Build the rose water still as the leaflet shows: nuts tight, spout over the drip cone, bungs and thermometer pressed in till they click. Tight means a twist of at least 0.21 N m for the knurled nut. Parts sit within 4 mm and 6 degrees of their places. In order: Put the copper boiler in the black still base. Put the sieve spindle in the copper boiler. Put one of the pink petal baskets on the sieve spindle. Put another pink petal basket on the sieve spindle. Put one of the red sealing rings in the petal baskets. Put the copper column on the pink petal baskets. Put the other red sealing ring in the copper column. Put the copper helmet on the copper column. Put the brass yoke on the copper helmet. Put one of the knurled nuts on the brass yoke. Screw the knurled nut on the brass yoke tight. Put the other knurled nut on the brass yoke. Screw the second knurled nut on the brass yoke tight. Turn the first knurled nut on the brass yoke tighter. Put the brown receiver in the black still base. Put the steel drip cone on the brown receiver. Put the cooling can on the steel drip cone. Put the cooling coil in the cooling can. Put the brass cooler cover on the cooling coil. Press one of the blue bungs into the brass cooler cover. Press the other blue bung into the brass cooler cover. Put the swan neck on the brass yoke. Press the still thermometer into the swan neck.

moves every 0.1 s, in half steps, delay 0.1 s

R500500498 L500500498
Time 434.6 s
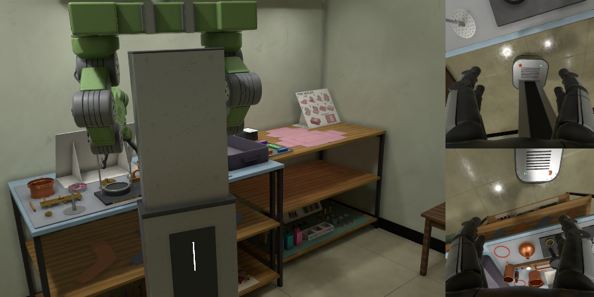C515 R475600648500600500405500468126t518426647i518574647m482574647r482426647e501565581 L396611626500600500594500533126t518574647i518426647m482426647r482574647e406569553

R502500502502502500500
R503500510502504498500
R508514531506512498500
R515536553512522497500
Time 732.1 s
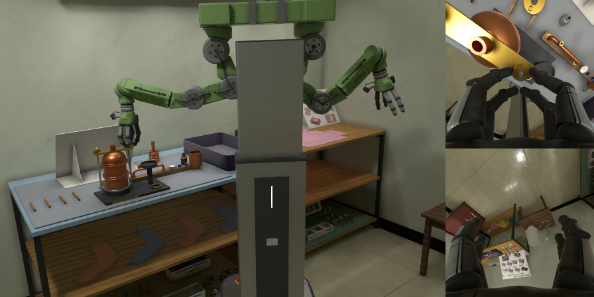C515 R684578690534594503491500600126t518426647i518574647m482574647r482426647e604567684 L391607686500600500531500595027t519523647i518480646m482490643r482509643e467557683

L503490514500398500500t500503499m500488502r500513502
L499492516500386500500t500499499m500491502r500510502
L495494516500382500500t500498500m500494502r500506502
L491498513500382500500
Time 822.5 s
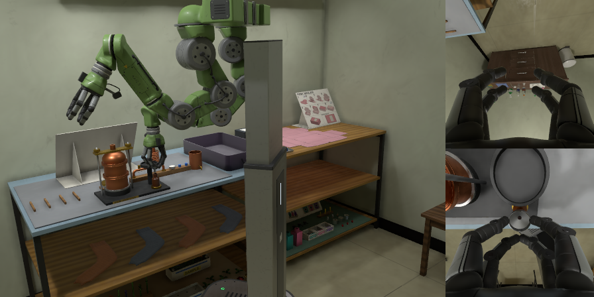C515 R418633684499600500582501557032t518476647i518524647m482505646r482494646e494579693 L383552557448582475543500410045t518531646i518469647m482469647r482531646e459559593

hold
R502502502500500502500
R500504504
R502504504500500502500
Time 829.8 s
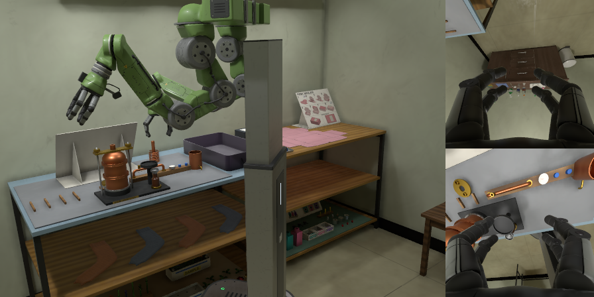C515 R417605727496600491594507534084t518450647i518550647m482549647r482451647e488564702 L382552557448582475543500410045t518531646i518469647m482469647r482531646e459560593

R524490628498514500500
R529488626498514500500
R531490620498516500500
R546494609496520498500
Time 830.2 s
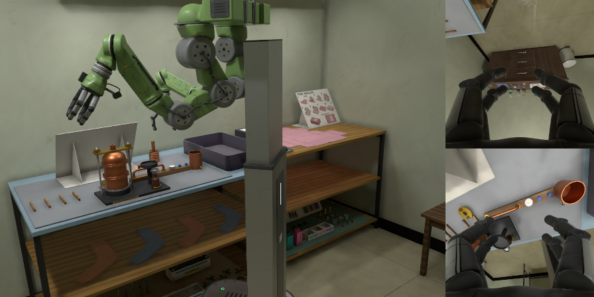C515 R421603753495599488597508523084t518450647i518550647m482549647r482451647e484561713 L382552557448582475543500410045t518531646i518469647m482469647r482531646e459560593

R561500592494524498500
R579512561492528498500
R590524531490532495500
R604536506488536493500
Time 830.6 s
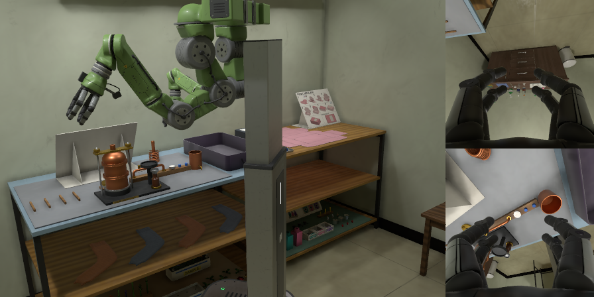C515 R434605769494598483600507505084t518450647i518550647m482549647r482451647e486558722 L382552557448582475543500410045t518531646i518469647m482469647r482531646e459560593

R609544492486538493500
R595558490488532493500
R571572492490524493500
R540584494494512494500
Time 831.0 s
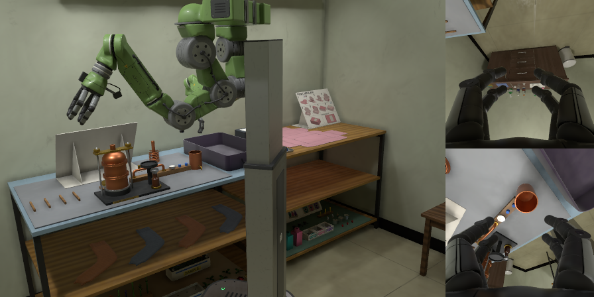C515 R454615769493597476598503480084t518450647i518550647m482549647r482451647e496563718 L383551557448582475543500410045t518531646i518469647m482469647r482531646e459560593

R518588497e506530492 Le500502500
R504578498
R500558496
R500530498502502502500
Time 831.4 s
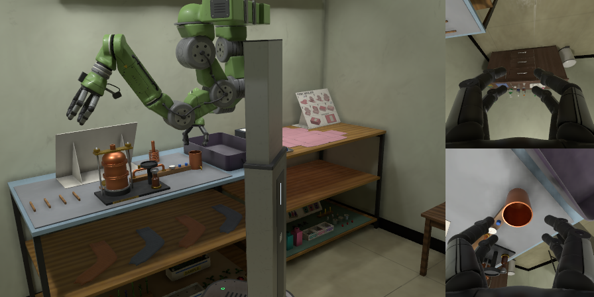C515 R458632768494596474597500477084t518450647i518550647m482549647r482451647e498570716 L382552557448582475543500410045t518531646i518469647m482469647r482531646e459560593

hold
hold
R502498498
hold
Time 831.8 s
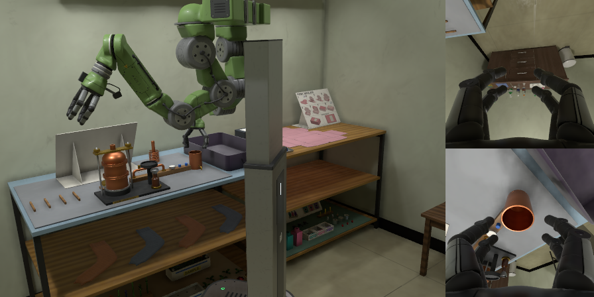C515 R458634768493597475597500476084t518450647i518550647m482549647r482451647e498572716 L383552557448582475543500410045t518531646i518469647m482469647r482531646e459560593

hold
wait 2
R502498498
hold
R502498498
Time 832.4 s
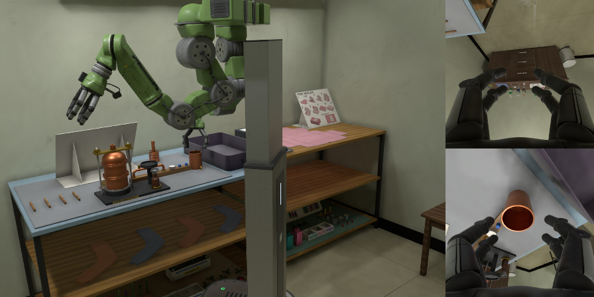C515 R458634768493597475597500476084t518450647i518550647m482549647r482451647e498572715 L383552557448582475543500410045t518531646i518469647m482469647r482531646e459560593

hold
hold
R498522500
R496544502500498498500
R496556502
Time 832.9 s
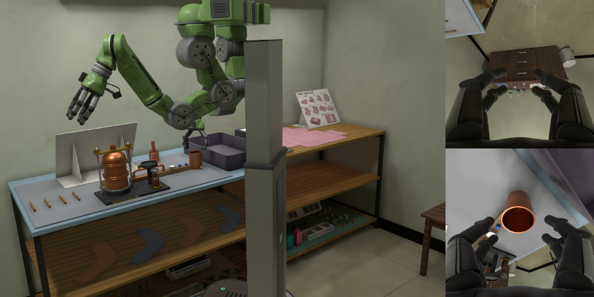C515 R457637768494597475597500476084t518450647i518550647m482549647r482451647e498572716 L383552557448582475543500410045t518531646i518469647m482469647r482531646e459560593

R496550502500500500500
R500532500
hold
hold
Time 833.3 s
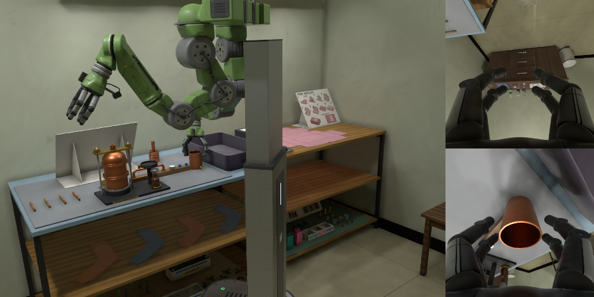C515 R457646768495596474597499476084t518450647i518550647m482549647r482451647e497575717 L382552557448582475543500410045t518531646i518469647m482469647r482531646e459560593

hold
hold
hold
Rt500502500i500498500m500498500r500503500
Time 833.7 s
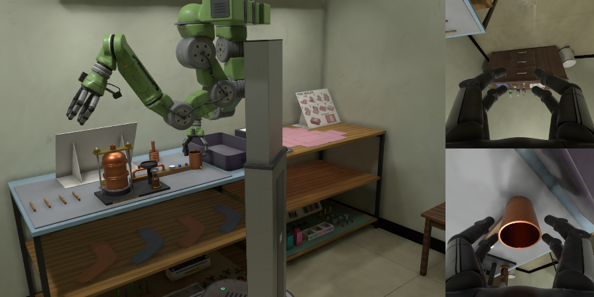C515 R457645768494597475597500476084t518450647i518550647m482549647r482451647e497575717 L383552557448582475543500410045t518531646i518469647m482469647r482531646e459560593

R500500500t500508500i500493500m500492500r500508500
Rt500511500i500489500m500489500r500512500
R500500498t500510500i500489500m500489500r500512500
R500500498t500507500i500489500m500488500r500512500
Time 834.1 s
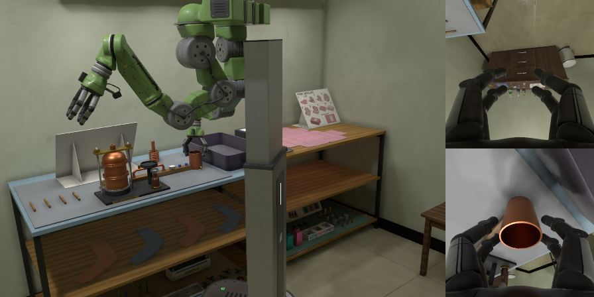C515 R456646768494597475597500476068t518458647i518542647m482541647r482459647e497575717 L382552557448582475543500410045t518531646i518469647m482469647r482531646e459560593

R500500498t500508500i500490500m500495500r500505500
Rt500504500i500495500m500501500r500501500
Rt500501500i500501500
Rt500507499i500488498m500487498r500512498
Rt500515496i500476494m500474494r500523494
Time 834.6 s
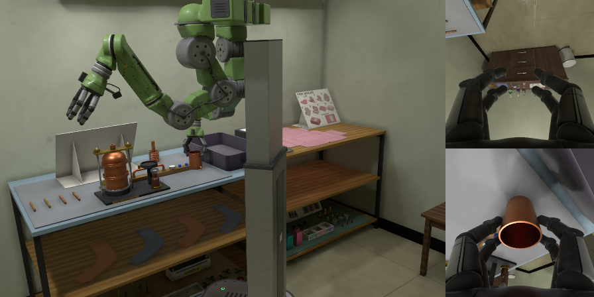C515 R456646768494597475597500476056t518465647i518537647m482538647r482465647e497575717 L382552557448582475543500410045t518531646i518469647m482469647r482531646e459560593

R502500498t500521495i500467490m500468491r500531491
Rt500520495
Ri500470491
R500500498m500471492
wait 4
R502478498
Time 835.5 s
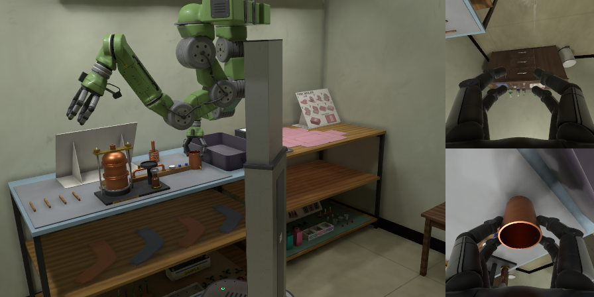C515 R456646768494597475597500476052t519466646i518535646m482535646r482466646e497575717 L383552557448582475543500410045t518531646i518469647m482469647r482531646e459560593

R500454498
R488438493
R471436482
R438442462
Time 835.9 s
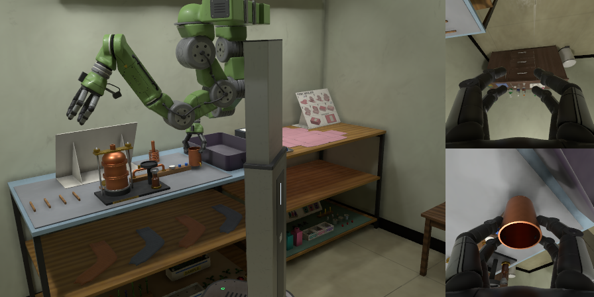C515 R455639768494597475597499476052t519466646i518535646m482535647r482466646e497573716 L382551557448582475543500410045t518531646i518469647m482469647r482531646e459560593

R413448447500498500500
R400456434
R398456428498496502500
R403452420
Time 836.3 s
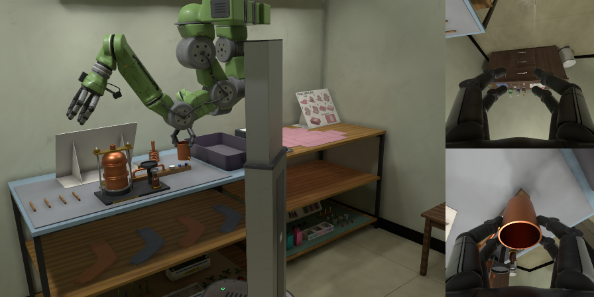C515 R440629758495597475597499477052t519466646i518535646m482535647r482466646e493571714 L382552557448582475543500410045t518531646i518469647m482469647r482531646e459560593

R409444414500498502500
R424438405500498502500
R434432396
R447434389498498500500
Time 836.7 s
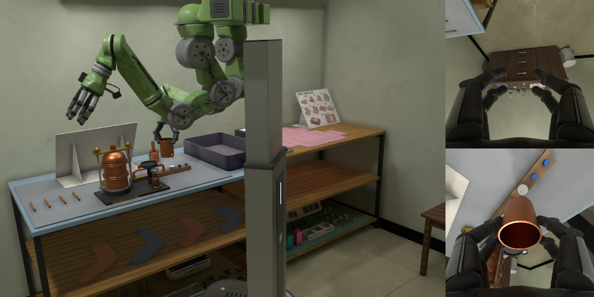C515 R421619740495597475598500479052t519466646i518535646m482535646r482466646e486569711 L382552557448582475543500410045t518531646i518469647m482469647r482531646e459560593

R453440383498496500500
R457458379
R461480383
R469502408
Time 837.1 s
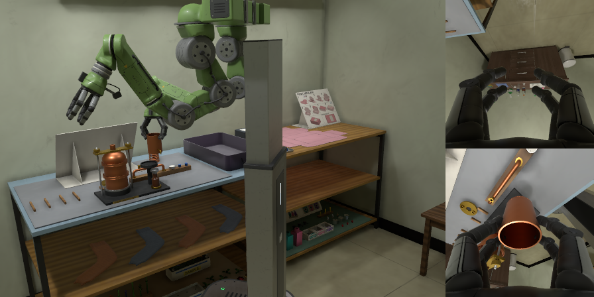C515 R410607716496597475598499481052t519466646i518535646m482535647r482466646e483566705 L383552557448582475543500410045t518531646i518469647m482469647r482531646e459560593

R478516437
R490530467
R497534488
R502524498
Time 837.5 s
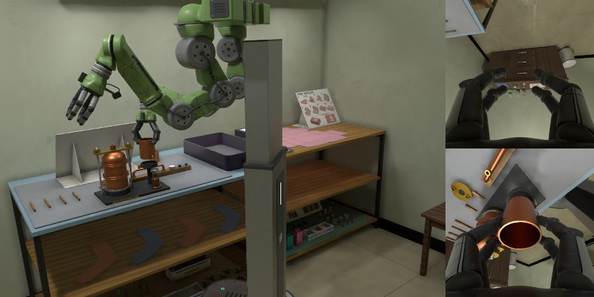C515 R405610701496597475598499481052t519466646i518535646m482535647r482466646e480569701 L382552557448582475543500410045t518531646i518469647m482469647r482531646e459560593

hold
R502498502
hold
hold
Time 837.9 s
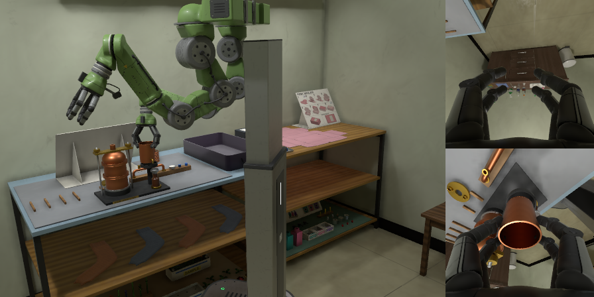C515 R405614701496597474598499481052t519466646i518535646m482535647r482466646e481571701 L382552557448582475543500410045t518531646i518469647m482469647r482531646e459560593

hold
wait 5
R506504500502502502500
R508508500t499519495i501470491m501472492r501530491
R508506500502502500500i501470491m501472492r501530491
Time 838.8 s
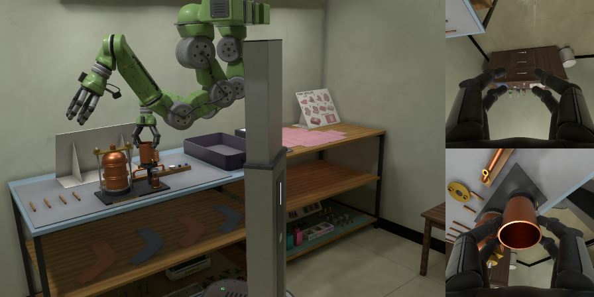C515 R405614701495597475598500481052t519466646i518535646m482535647r482466646e481572701 L382552557448582475543500410045t518531646i518469647m482469647r482531646e459560593

Ri501470491m501471492r501530491
Ri501470491m501471492r501530491
Ri501470491m501471492r501530491
Ri501470491m501471492r501530491
Ri501470491m501472492r501530491
Ri501470491m501472492r501530491
Ri501470491m502471492r501530491
Ri502470491m502471492r502530491
R504500502i502470491m502471492r502530491
R506502504500502500500i502470491m502471492r502530491
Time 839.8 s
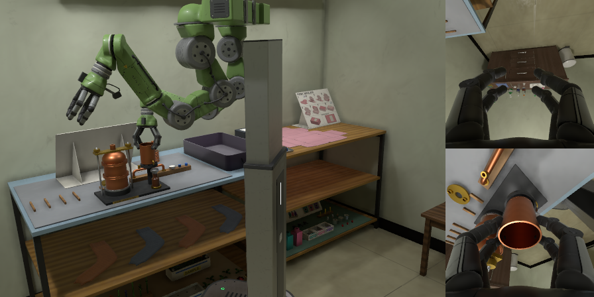C515 R406615701495597476598500480052t519466646i518535646m482535647r482466646e482572700 L382552557448582475543500410045t518531646i518469647m482469647r482531646e459560593

Ri502470491m502472492r502530491
Ri502470491m502472492r502530491
R504500500i502470491m502471492r502530491
R504504502i502470491m502471492r502530491
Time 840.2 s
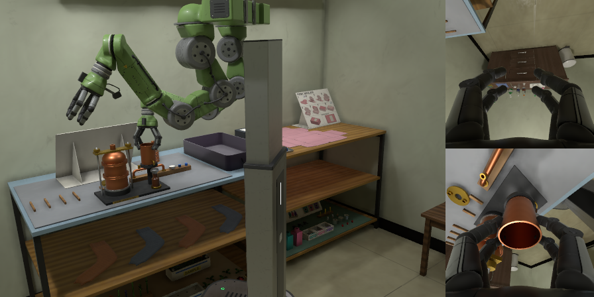C515 R406616702495597476598500479052t519466646i518535646m482535646r482466646e483573700 L382552557448582475543500410045t518531646i518469647m482469647r482531646e459560593

R502508502i502470492m502471492r502530491
R502508500i502470492m502472492r502530491
R502508500i502470491m502472492r502530491
R504508502i502470491m502471492r502530491
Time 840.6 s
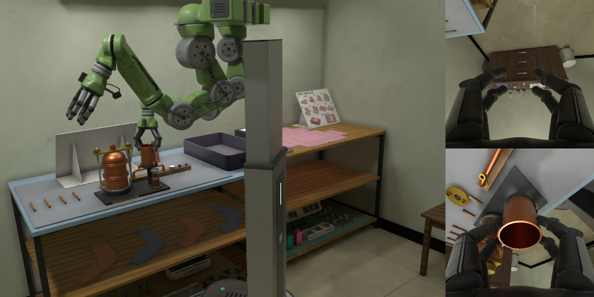C515 R406618702495597476598500479052t519466646i518535646m482535646r482466646e483573700 L382552557448582475543500410045t518531646i518469647m482469647r482531646e459560593

R502492500i502470491m502471492r502530491
R502490500i502470491m502471492r502530491
Ri502470491m502471492r502530491
Ri502470492m502471492r502530491
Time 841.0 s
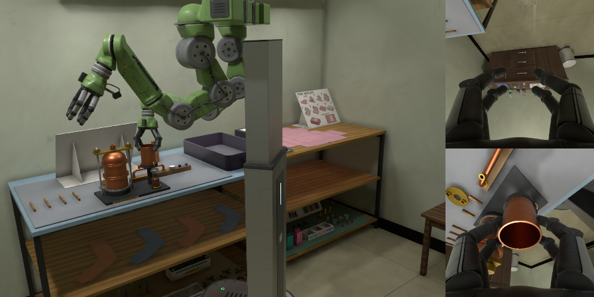C515 R406617702495597476598500479052t519466646i518535646m482535647r482466646e483573700 L382552557448582475543500410045t518531646i518469647m482469647r482531646e459560593

Ri502470492m502471492r502530491
Ri502470491m502471492r502530491
Ri502470491m502471492r502530491
R504500498500500502500i502470491m502471492r502530491
R504502498i502470491m502471492r502530491
R504504498i502470491m502471492r502530491
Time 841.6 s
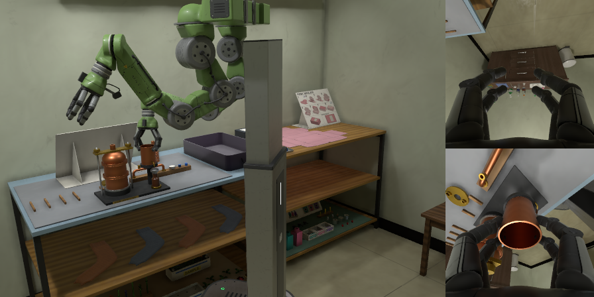C515 R406618702494597476598501479052t519466646i518535646m482535647r482466646e483573700 L382552557448582475543500410045t518531646i518469647m482469647r482531646e459560593

R502502500i502470492m502471492r502530491
Ri502470492m502471492r502530491
Ri502470492m502471492r502530491
Ri502470492m502471492r502530491
Ri502470492m502471492r502530491
R502502502t499513497i501480496m501481496r501520496
Rt500503500i500495500m500495500r500505500
Rt500499500i500501500m500501500r500499500
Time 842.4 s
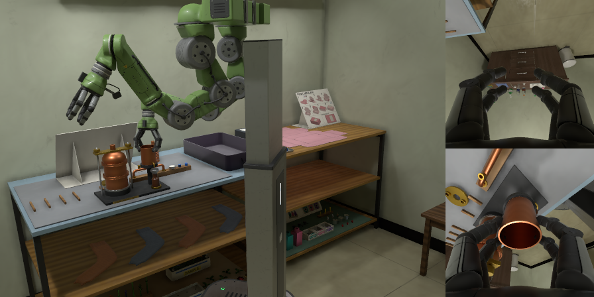C515 R406618702494597476598501479053t519466646i518535646m482535646r482466646e484574700 L382552557448582475543500410045t518531646i518469647m482469647r482531646e459560593

R502502500t500499500i500501500m500501500r500499500
R502504500500502500500t500498500i500502500m500502500r500499500
R502502500t500498500i500502500m500502500r500498500
R502494500t500493500i500506500m500506500r500493500
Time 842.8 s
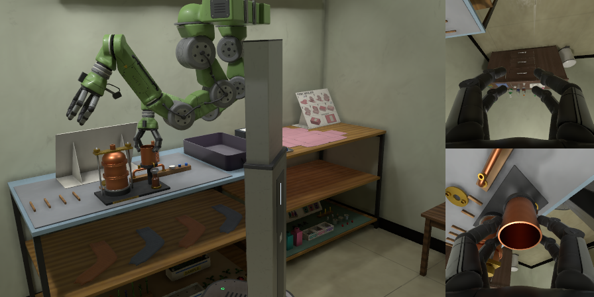C515 R406619702494597476598501479057t519464647i518537647m482538647r482463647e484574700 L382552557448582475543500410045t518531646i518469647m482469647r482531646e459560593

R502474500t500491500i500509500m500509500r500491500
R502458500t500493500i500507500m500506500r500493500
R502452502i500503500
R502456502t499499500
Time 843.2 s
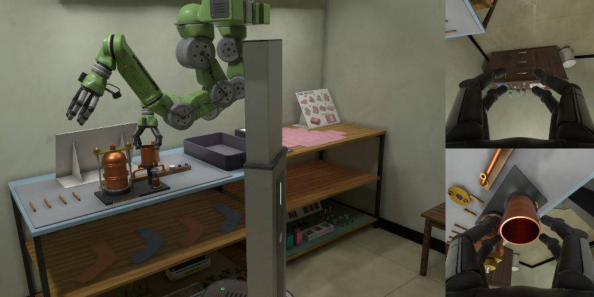C515 R406615702494597476598501478073t519456647i518545647m482545647r482456647e483572700 L382552557448582475543500410045t518531646i518469647m482469647r482531646e459560593

R502474500500498500500
R502492500
hold
hold
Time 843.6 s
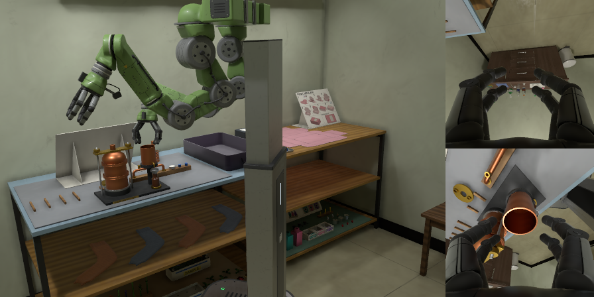C515 R406609702494597476598501479074t518455647i518545647m482545647r482455647e482570701 L382552557448582475543500410045t518531646i518469647m482469647r482531646e459560593

R502482500t500504500i500496500m500496500r500504500
R502468504500504500500t500509500i500491500m500491500r500509500
R501470520502514498500t500512500i500488500m500488500r500512500
R500484540506526494500t500512500i500488500m500488500r500512500
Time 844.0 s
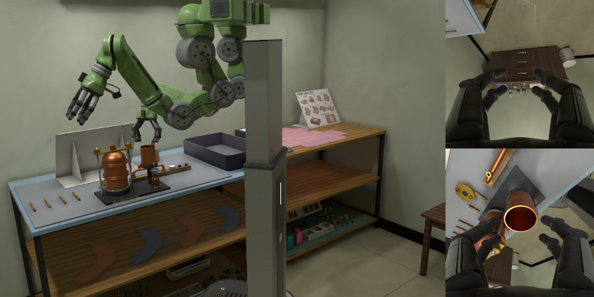C515 R406606702494597476598501478068t518458647i518542647m482542647r482458647e482568701 L382552557448582475543500410045t518531646i518469647m482469647r482531646e459560593

R498498572510546493500t500511500i500488500m500488500r500512500
R498508598513562491500t500505499i500492499m500492499r500508499
R495512618514574493500t500502500i500498500m500498500r500502500
R494512626516578495500t500502499i500498499m500498499r500502499
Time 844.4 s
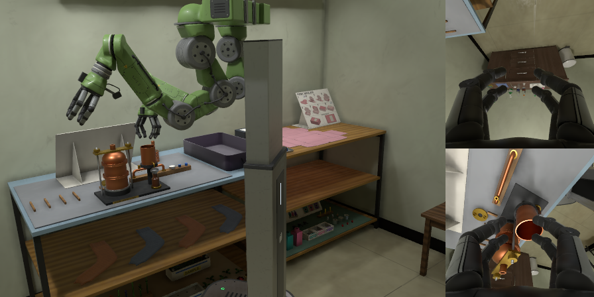C515 R405605716493598484587498450040t518472647i518528647m482528647r482472647e480568704 L382552557448582475543500410045t518531646i518469647m482469647r482531646e459560593

R496508628518582499500t500509498i500488497m500488497r500512497
R502502626518584503500t500502500i500498500m500498500r500502500
R509496625518588507500t500504500i500493499m500493499r500507499
R513494623517590511500t500497502i500505502m500505502r500495502
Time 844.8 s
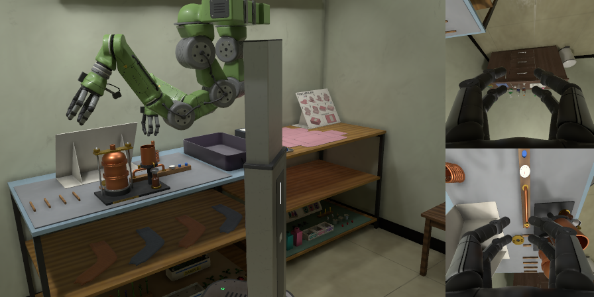C515 R404607742490600500545504411028t518477645i518521645m482521645r482479645e476570711 L382552557448582475543500410045t518531646i518469647m482469647r482531646e459560593

R513494625517592515500t500498501
R509500623517592519500
R495514618517590523500i500502500m500502500r500498500
R483528611515588525500
